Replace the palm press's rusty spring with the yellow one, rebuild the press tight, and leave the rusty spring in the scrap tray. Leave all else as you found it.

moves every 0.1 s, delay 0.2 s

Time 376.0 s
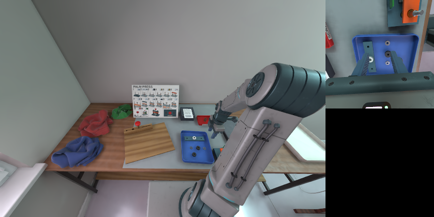C541 R580653358500600500499500400048e563531299 E500542

R470510518
R478519513
R489531508
R497540503
R501544500
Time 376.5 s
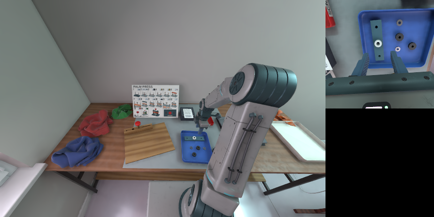C541 R564658368500600500499500400048e559534308 E500542

R501542500
R499534500
R499523500
R500511500
hold
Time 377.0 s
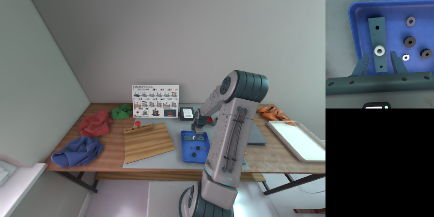C541 R563678368499600500499500400048e562544322 E500542

R500500500
hold
R500500500
R500503500
R500505500
R501508500
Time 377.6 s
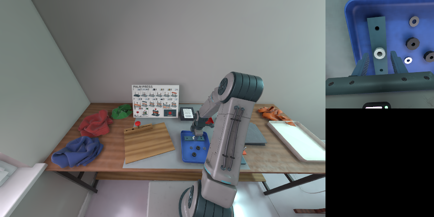C541 R563681368499600500499500400048e562546324 E500542

R501509500
R501510500
R500509500
R500508500
R500505501
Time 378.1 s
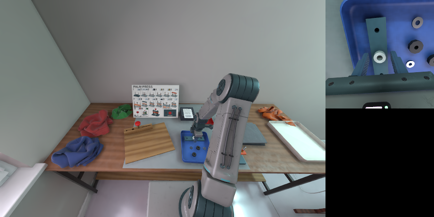C541 R563685368499600500499500400048e562548327 E500542

R500503501
hold
hold
R500501500500500500460
R500501500500500500460
R500501500500500500461
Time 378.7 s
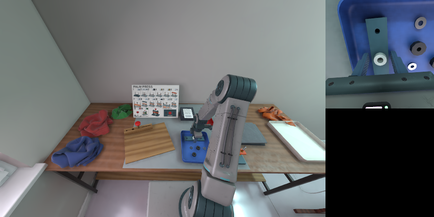C541 R563687369499600500499500400048e562550329 E500542

hold
hold
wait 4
R500490499
R500477499
R500463501
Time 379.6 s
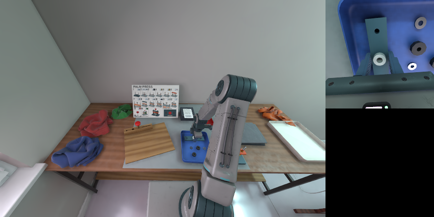C541 R563687369500600500499500400036e562550329 E500542

R500456501
R500453502
R501453501
R501455500
R504458497
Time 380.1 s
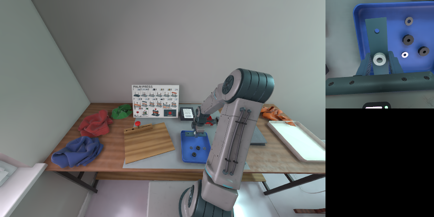C541 R563670369500600500499500400036e561540317 E500542

R511467492
R519477486
R527488480
R532494476
R536498475
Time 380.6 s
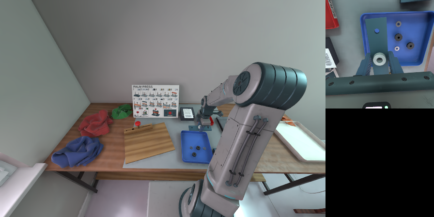C541 R567651366500600500499500400036e559532303 E500542

R538499475
R540500475
R540499475
R540499475
R539498476
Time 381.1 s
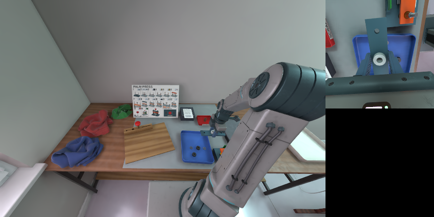C541 R585650354499600500500500400036e564529295 E500542

R539498475
R539498475
R538500475
R534503477
R522508485
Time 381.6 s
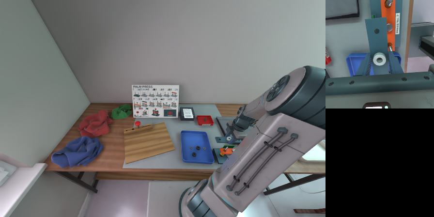C541 R605649341499600500499500400036e569529289 E500542

R509511493
R501509498
hold
hold
hold
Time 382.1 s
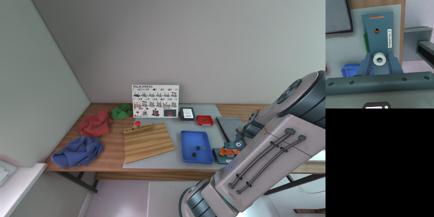C541 R615653335499600500499500400036e575531289 E500542

hold
R501500500
R502501500
R502502500
hold
R500500500
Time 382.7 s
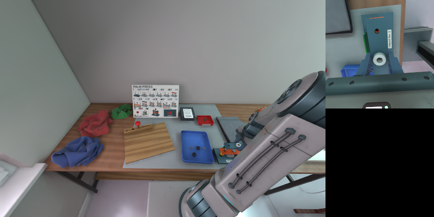C541 R616654335499600500499500400036e575531289 E500542

R500500500
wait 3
R500500501
hold
R499501500
R499501499
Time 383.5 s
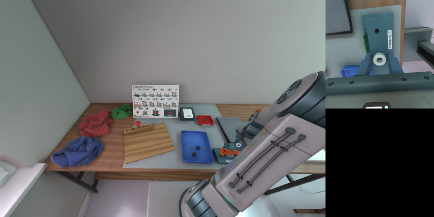C541 R616654335499600500499500400036e576532289 E500542

R499502499
R500502500
R500502500
R500501500
R500501500
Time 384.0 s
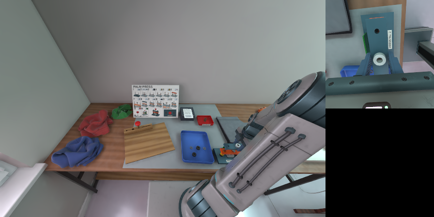C541 R615655335499600500499500400036e576532290 E500542

R500502500e498501504
hold
hold
hold
R501501500
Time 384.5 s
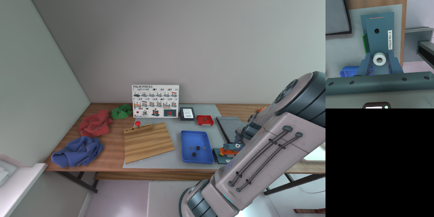C541 R615656335499600500499500400036e576532291 E500542

R501502500
R500504500
R500505500
R500506500
R500505500
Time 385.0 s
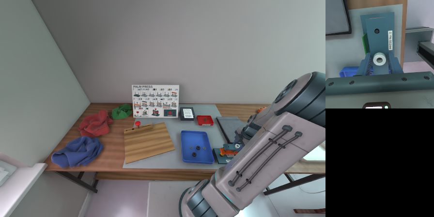C541 R616657335500600500499500400036e576533291 E500542

R500505499
R500505499
R500505500
R500505500
R500504500
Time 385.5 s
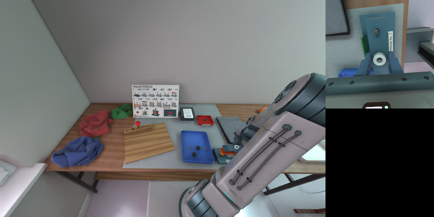C541 R616660335499600500499500400036e578534293 E500542

R500503501
hold
hold
R500503501500501500514
R500503500500501500510
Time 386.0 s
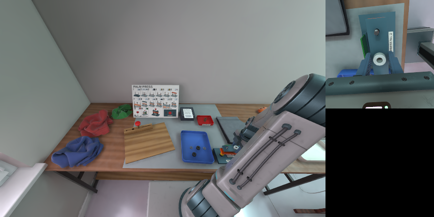C541 R616662335499600500499500400036e579535294 E500542

R500502500
hold
hold
hold
R500489500
R499479501
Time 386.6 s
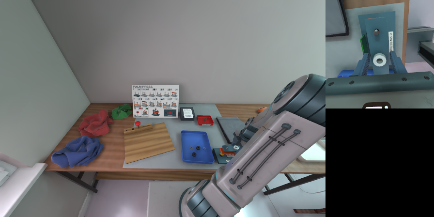C541 R616662335499600500499500400046e579535294 E500542

R493473503
R484476507500499500500
R473486511
R464496514
R460501515
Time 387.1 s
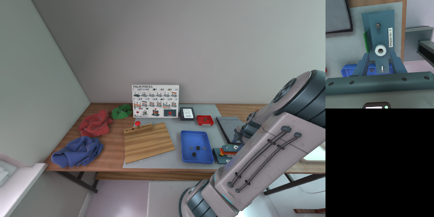C541 R613653336500600500499500400046e573531290 E500542

R459501515
R458500514
R458500515
R460503514
R465508513
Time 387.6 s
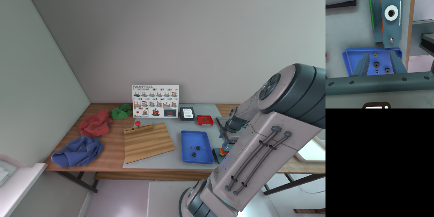C541 R593652343500600500499500400046e564528291 E500542

R476520509
R487532506
R495541502
R498544501
R500545500
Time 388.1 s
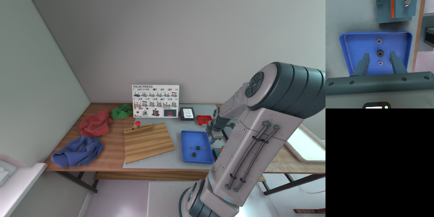C541 R578660349500600500499500400046e563530298 E500542

R500544500
R501534499
R501522499
R501510499
hold
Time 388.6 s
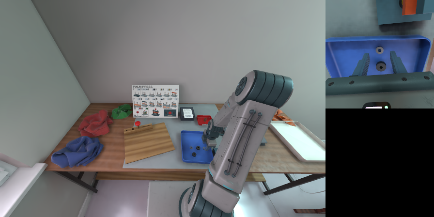C541 R578681349499600500499500400046e569542315 E500542

hold
hold
R500503500500500500483
R500505501
R500506501
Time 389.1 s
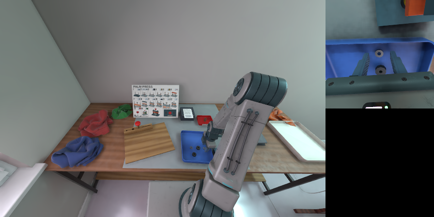C541 R578684349500600500499500400046e570543317 E500542

R501505501
R500505500
R500503500
hold
R500500500
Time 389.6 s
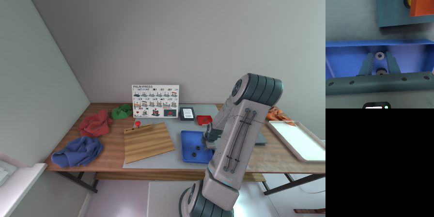C541 R578687349499600500499500400029e571545319 E500542

hold
hold
R500501500
hold
R500501500
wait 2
R500500500500500500471
hold
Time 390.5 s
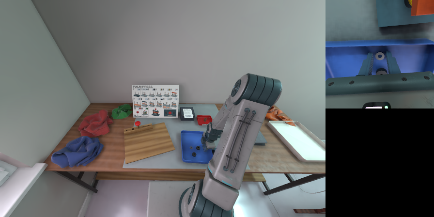C541 R578687349500600500499500400029e571546320 E500542

hold
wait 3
R499491500
R499479500
R500466500
R500460499
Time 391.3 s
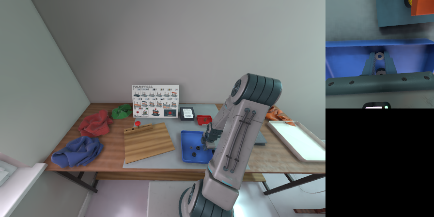C541 R578686349499600500499500400019e570545319 E500542

R500457499
R500457499
R504459498
R509462496
R516465491
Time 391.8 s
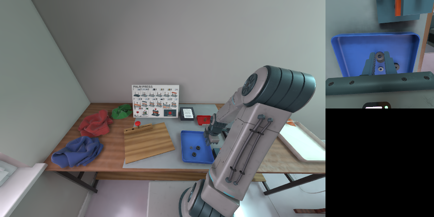C541 R578666349500600500499500400019e565533303 E500542

R522469487
R527475484
R530482483
R533490481
R533496480
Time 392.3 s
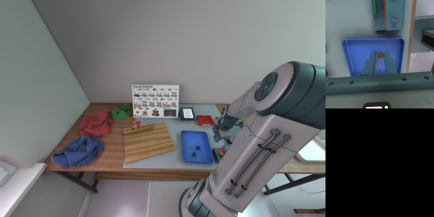C541 R586649344499600500499500400019e561527289 E500542

R527500483
R519501488
R510501494
hold
hold
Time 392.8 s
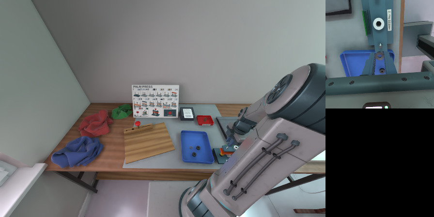C541 R601647335499600500499500400019e564526285 E500542

hold
R500505500
R500509500
R500512501
R500512501
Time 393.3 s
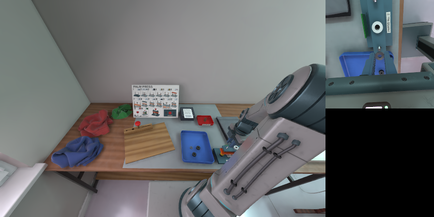C541 R602648335499600500499500400019e565527285 E500542

R500511500
R501508500
R501505500
R501503500
R500502500
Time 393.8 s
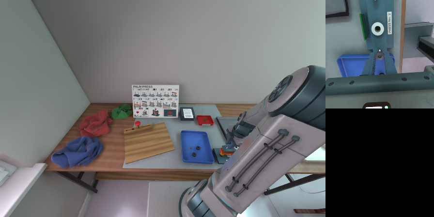C541 R602653335499600500499500400019e568528288 E500542

hold
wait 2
R500501499
R500502499
R500503500
R500503500
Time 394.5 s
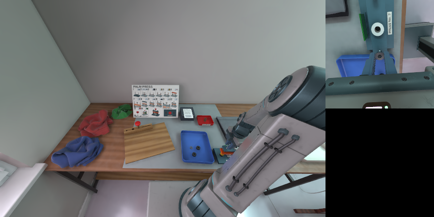C541 R602654335500600500499500400019e568529288 E500542

R500503500
R500504500
R500505500
R500505500
R500505500
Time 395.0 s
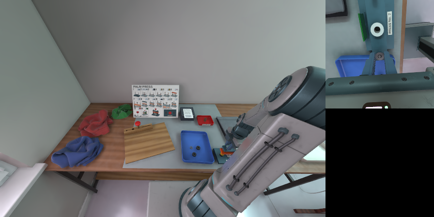C541 R602656335500600500499500400019e569529289 E500542

R500505500
R500504500
R500503500
hold
R500501500
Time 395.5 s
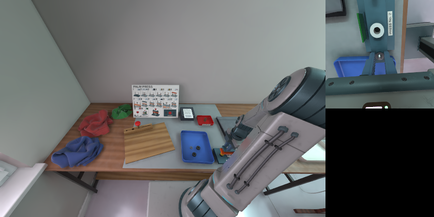C541 R602658335499600500499500400019e571530291 E500542

hold
hold
R500501500500500500515
R500501500500500500510
hold
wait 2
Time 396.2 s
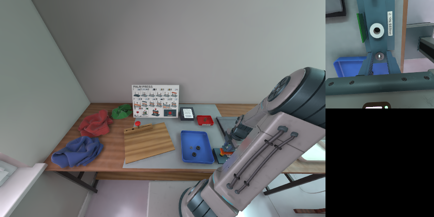C541 R602659335500600500499500400029e571530291 E500542

hold
R499490500
R497480501
R488478505
R476486509
R465497513
R458504514
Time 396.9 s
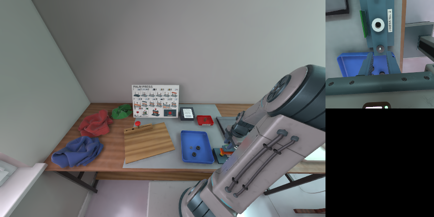C541 R599652336500600500499500400029e567528288 E500542

R456509514
R456512514
R457516513
R459520513
R461523512
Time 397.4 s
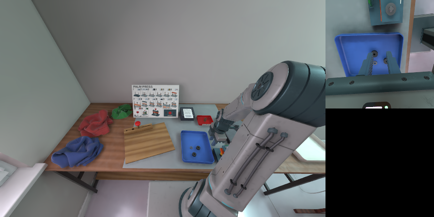C541 R578655343500600500499500400029e560527291 E500542

R462525512
R465527512
R469530510
R480536507
R490540503
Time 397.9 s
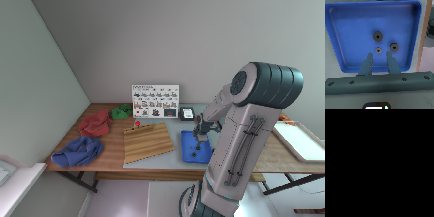C541 R558668349500600500499500400029e557532304 E500542

R497534501
R499523499
R499511499
hold
R500500500
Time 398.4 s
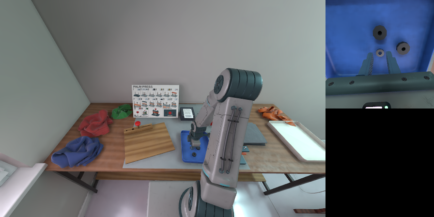C541 R554684350500600500499500400029e556541320 E500542

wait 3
R500503500
R500506500
R500507500
R500506500
R500504500
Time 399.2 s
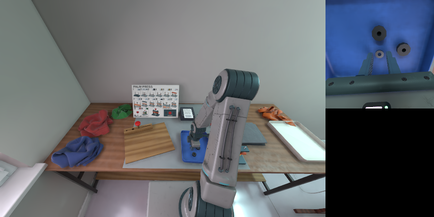C541 R554685350500600500499500400029e555543322 E500542

R500503500
hold
hold
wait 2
R500501500500500500471
hold
